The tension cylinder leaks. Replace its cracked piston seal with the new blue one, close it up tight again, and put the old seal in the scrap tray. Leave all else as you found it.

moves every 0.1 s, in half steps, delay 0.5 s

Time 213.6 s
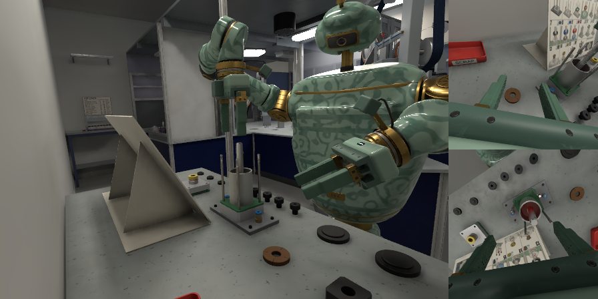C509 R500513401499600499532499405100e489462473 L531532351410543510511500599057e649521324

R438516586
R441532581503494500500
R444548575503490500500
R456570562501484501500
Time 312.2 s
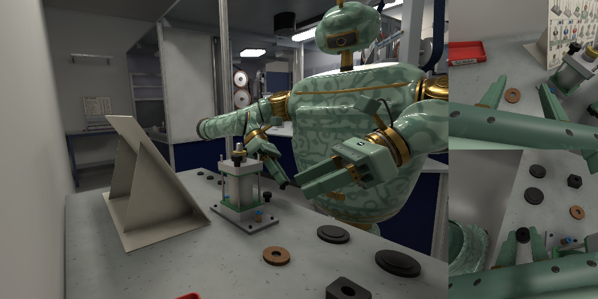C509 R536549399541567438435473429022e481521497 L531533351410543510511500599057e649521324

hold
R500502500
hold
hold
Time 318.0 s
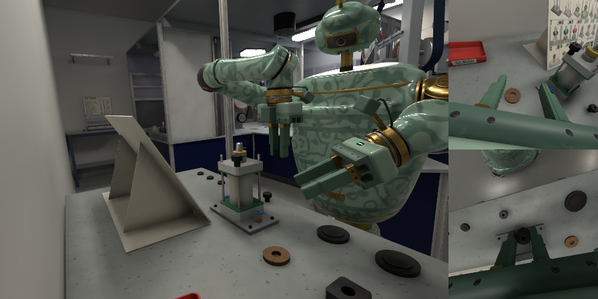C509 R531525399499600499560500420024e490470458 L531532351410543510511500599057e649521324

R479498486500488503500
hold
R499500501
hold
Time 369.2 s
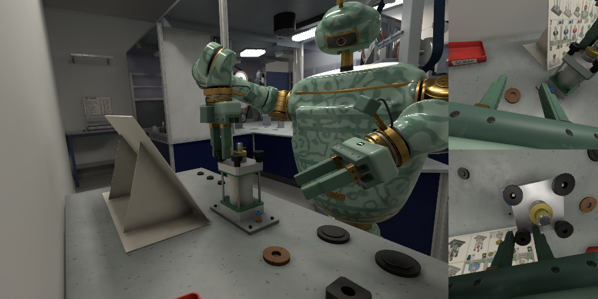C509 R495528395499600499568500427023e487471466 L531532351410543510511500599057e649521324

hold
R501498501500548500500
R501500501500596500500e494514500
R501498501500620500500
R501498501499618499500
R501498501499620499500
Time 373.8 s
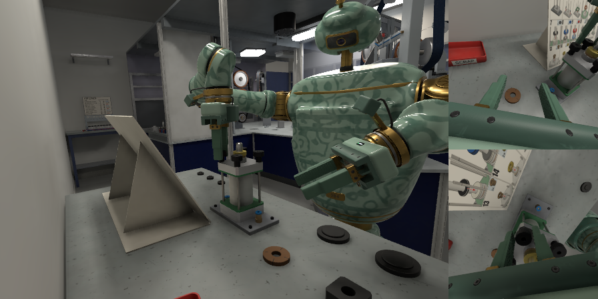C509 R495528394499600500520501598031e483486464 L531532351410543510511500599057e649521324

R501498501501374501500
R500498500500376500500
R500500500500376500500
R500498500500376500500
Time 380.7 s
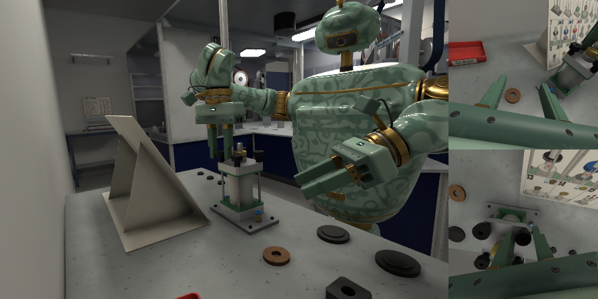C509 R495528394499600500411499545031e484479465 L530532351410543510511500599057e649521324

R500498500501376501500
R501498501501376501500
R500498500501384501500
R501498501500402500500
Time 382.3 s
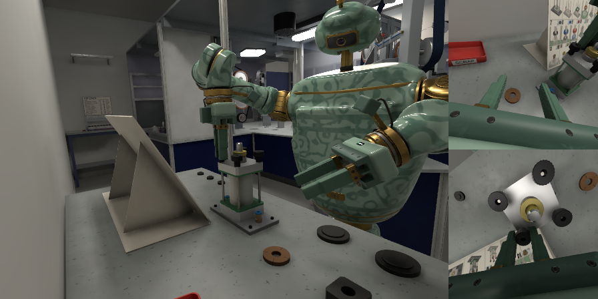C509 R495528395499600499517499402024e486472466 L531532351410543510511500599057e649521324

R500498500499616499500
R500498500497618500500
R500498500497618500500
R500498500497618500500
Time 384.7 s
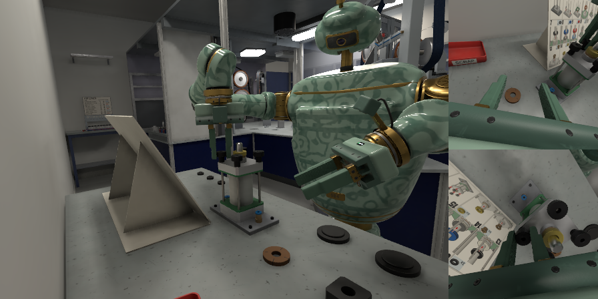C509 R495528394499600500600501496023e482494462 L531532351410543510511500599057e649521324

hold
hold
hold
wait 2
R500496500
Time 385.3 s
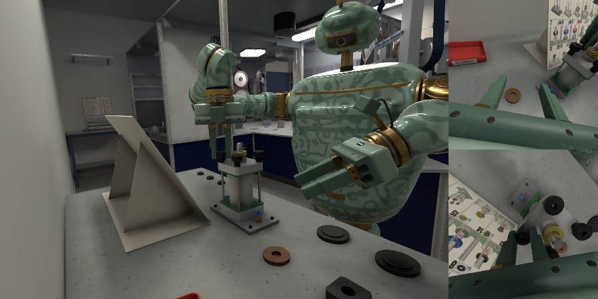C509 R495528394499600500600501494031e482494462 L531533351410543510511500599057e649521324

R500482500
R501466501
R501450501500496500500
R501440501500490500500
R503426506500478500500
R508420517501464501500
R519436545501458501500
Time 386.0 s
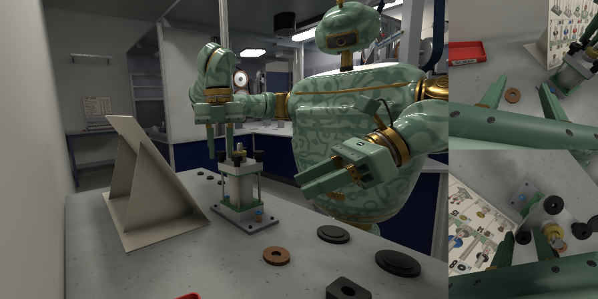C509 R495526394499600499600501494032e483492462 L530533351410543510511500599057e649521324

R529464573500456500500
R537484591500458500500
R538492595500458500500
R540492594500460500500
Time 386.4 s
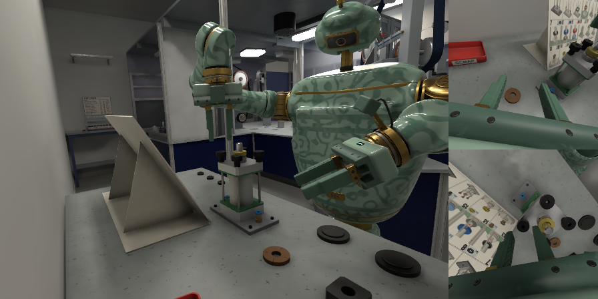C509 R496515395499600499600501502032e484484462 L530533351410543510511500599057e649521324

R537494588503462500500
R528496569503470500500
R521498549501480499500
R510498526501490499500
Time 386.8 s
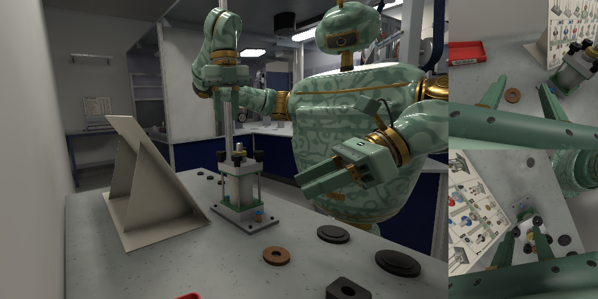C509 R502506410498600499593502536032e482477476 L530533351410543510511500599057e649521324

hold
R501500501
hold
hold
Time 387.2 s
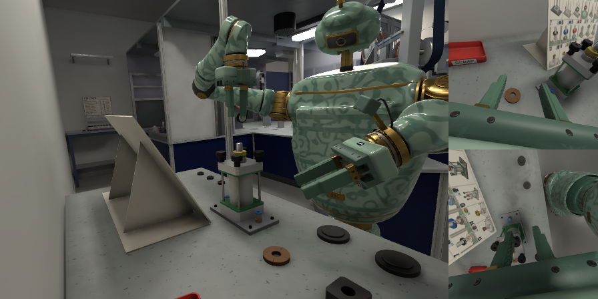C509 R508505425498600499583502556032e481477485 L531532351410543510511500599057e649521324

hold
L501512501500494500507
L500530503500486500500
L498554504499478499500
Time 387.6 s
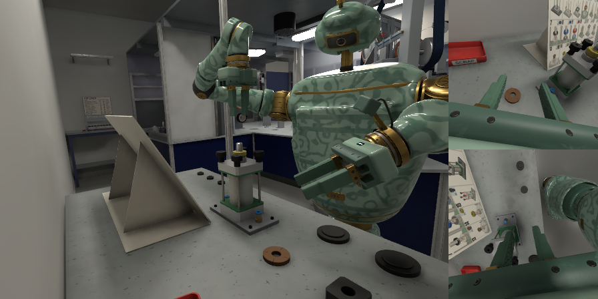C509 R510505428499600499580501560032e481478487 L531532351410543510511500599057e649521324

L497570506499470499500
L497578506500466500500
L498574504499468501500
L498558504499474501500
L500538503500482500500
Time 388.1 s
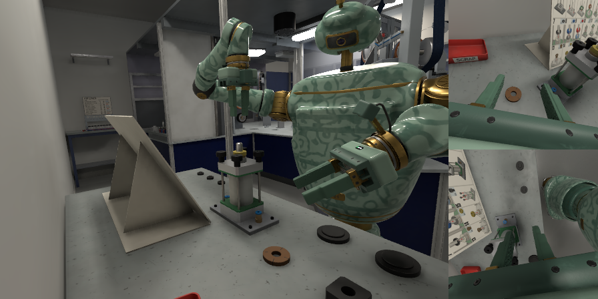C509 R510505428499600499580501560032e481478487 L531535351410543506506500600064e648524324

L501520501500490500500
L501508501
hold
hold
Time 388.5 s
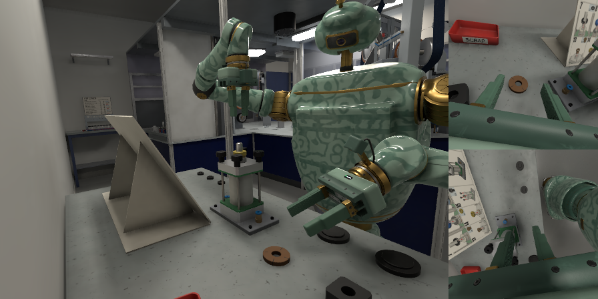C509 R510505428499600499580501560032e481478487 L530551351411543486485500599064e645538330

L490508498
L476516495
L468520492
L464522490
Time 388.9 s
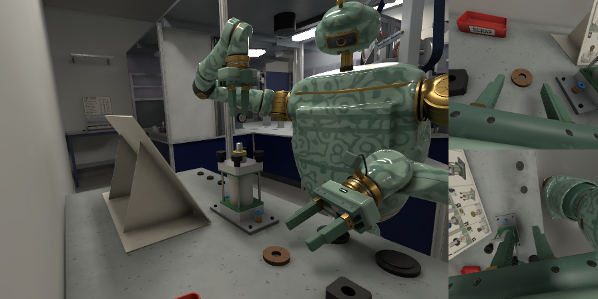C509 R510505428499600499580501560032e481478487 L530556352412543478476500597064e643544334

L468518492
L472514493
L479508495
L482506495
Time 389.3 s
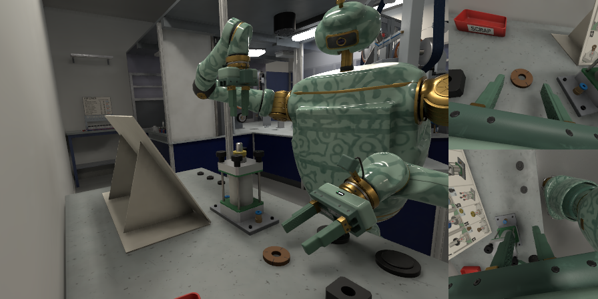C509 R510505428499600499580501560032e481478487 L526558351412543478476500597064e640546335

L490502498
hold
hold
L500500500500500500479
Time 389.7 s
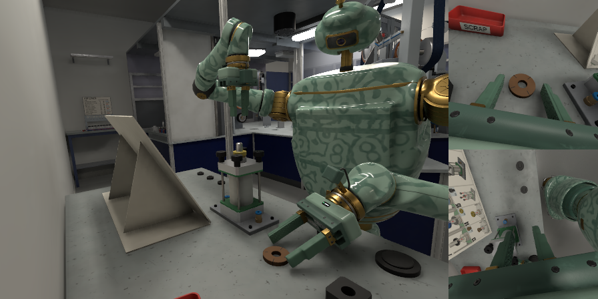C509 R510505428499600499580501560032e481478487 L520562349412543478476500597064e635547336

hold
hold
hold
hold
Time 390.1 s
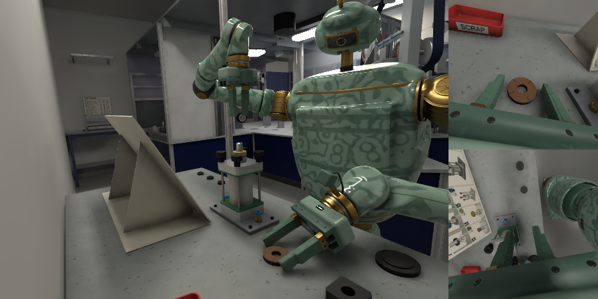C509 R510505428499600499580501560032e481478487 L518563349412543478476500597064e634547336

hold
L499482499
L496460493
L487434482
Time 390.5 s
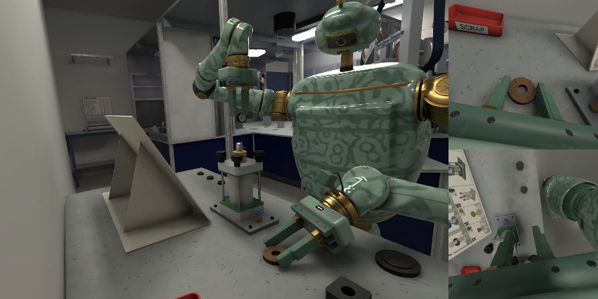C509 R510505428499600499580501560032e481478487 L518563349412543479476500597045e634547336

L476422468500498497500e468462477
L461430446502496496500
L452448430502494493500
L447472416503490492500
L444490410503488492500
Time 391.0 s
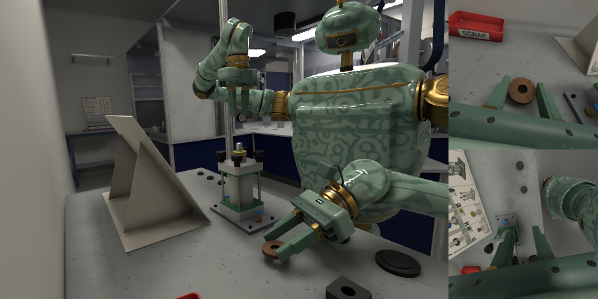C509 R510505428499600499580501560032e481478487 L517557348412543478476500597045e633546335

L444502410502488490500
L444504413503488489500
L444504413503488489500
L446502414503488492500
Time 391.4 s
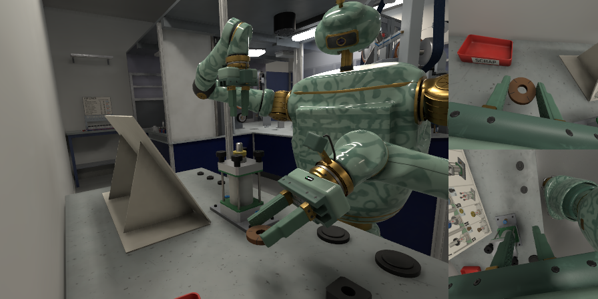C509 R510505428499600499580501560032e481478487 L508545336415546476473500596045e625537330

L458502430502490493500
L472502452500492494500
L487500477
hold
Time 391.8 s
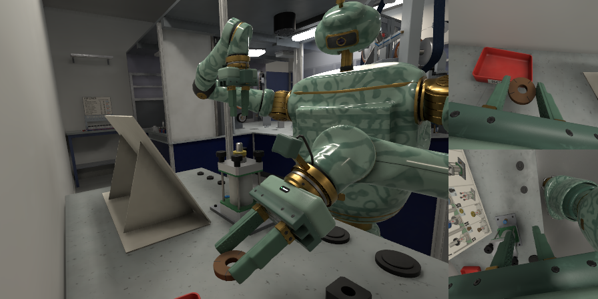C509 R510505428499600499580502560032e481478487 L495545315422555470464500593045e610528330

hold
hold
hold
L490510495
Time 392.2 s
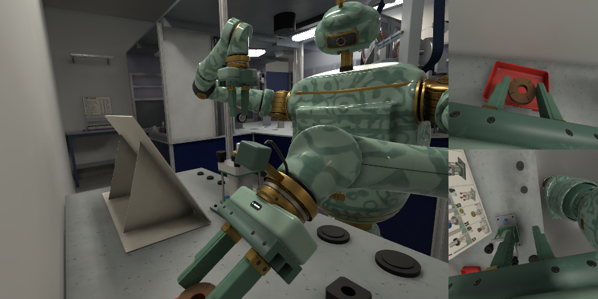C509 R510505428499600499580501560032e481478487 L488545304426558467459500591045e600523333

L479522492
L472538490
L473548492
L485552495
L496548501
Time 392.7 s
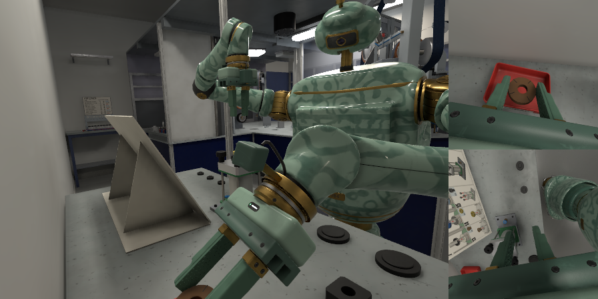C509 R510505428499600499580501560032e481478487 L487546304426558466459500591045e599523333

L501536501
L501522501
L501510501500498500500
L500502500500498500513
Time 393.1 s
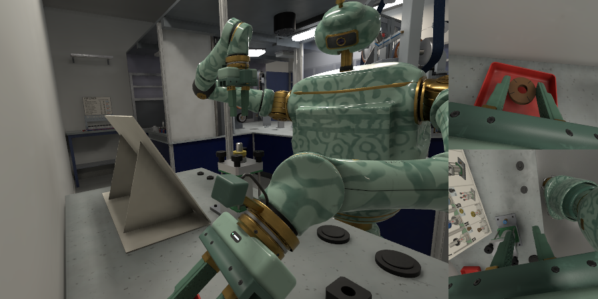C509 R509505428499600499580501560032e481478487 L482556302426558467459500591045e593525338

L500500500500500500500
hold
hold
hold
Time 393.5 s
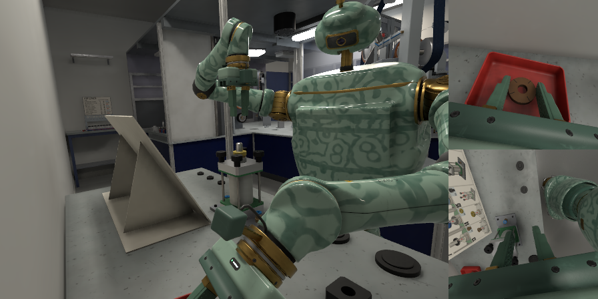C509 R510505428499600499580501560032e481478487 L482561302426558466459500591045e593527339

hold
L501480501
L504460502500500500513
L514442506
L529436514
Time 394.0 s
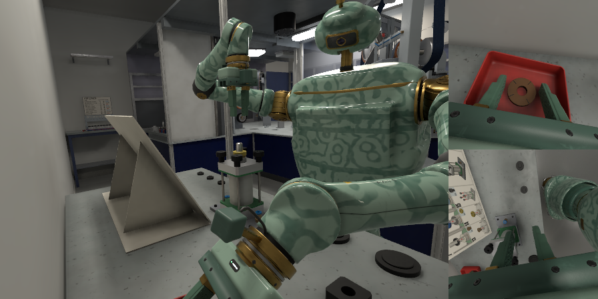C509 R510505428499600499580501560032e481478487 L482561302426558466459500591058e593527339

L551438523
L569442534
L579448539
L580450537e571500471
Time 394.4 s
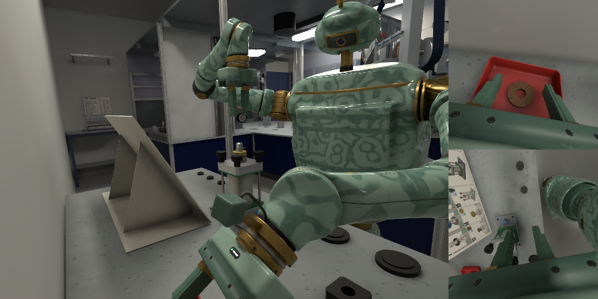C509 R510505428499600499580501560032e481478487 L483555302426558466459500591071e595525337

L580452537e568496476
L576452536e562490479
L561462531
L543474523
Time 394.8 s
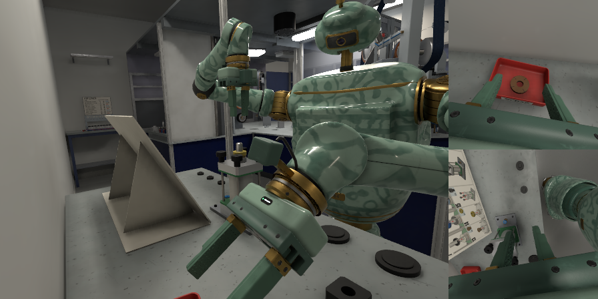C509 R510505428499600499580501560032e481478487 L496542308426557466458501591071e608525330

L521488511
hold
hold
hold
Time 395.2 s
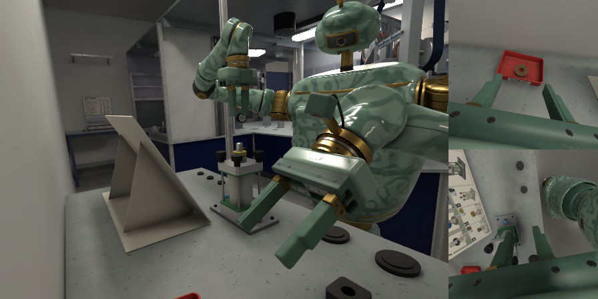C509 R510505428499600499580501560032e481478487 L511533315425557466458501591071e621523325

hold
hold
hold
hold
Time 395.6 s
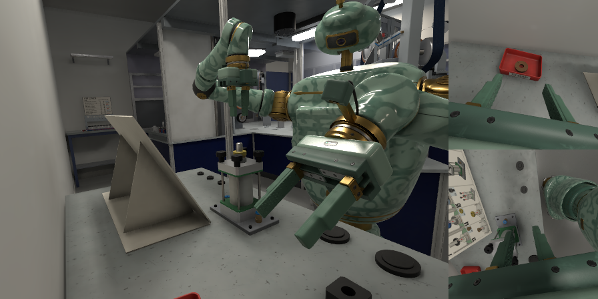C509 R510505428499600499580501559032e481478487 L514531316426558466459500591071e623522324

hold
hold
hold
hold
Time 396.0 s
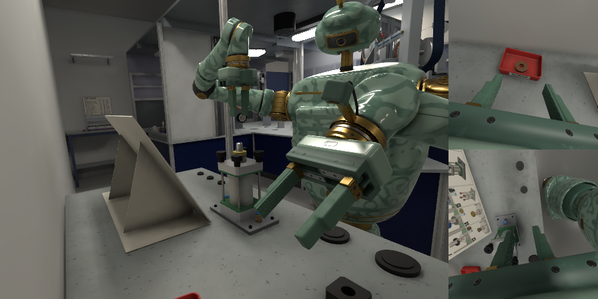C509 R510505428499600499580501560032e481478487 L514531316426558466459500591071e623522324

hold
hold
hold
hold
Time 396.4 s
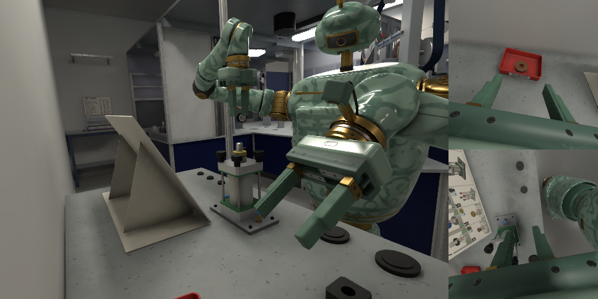C509 R510505428499600499580501560032e481478487 L514532316426558466459500591071e623522324

done
